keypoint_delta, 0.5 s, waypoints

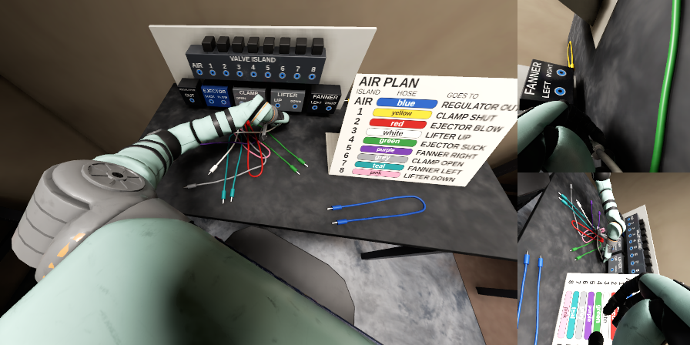R 397 244 76, 24 94 25, -72 0 70, 13, tips 14 22 90, 14 58 91, 5 36 62. L 56 525 514, -10 89 43, -96 2 -28, 0, tips 15 -31 90, 15 -48 92, 5 -36 62. Base. Head 30 56. Camera 536, -4 87 49, 100 5 0

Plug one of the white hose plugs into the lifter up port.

R500500500497501503504501497t500500500i500500500m500500500 L501508495494496505502496507t500497499i500502498m500500502 B500500500
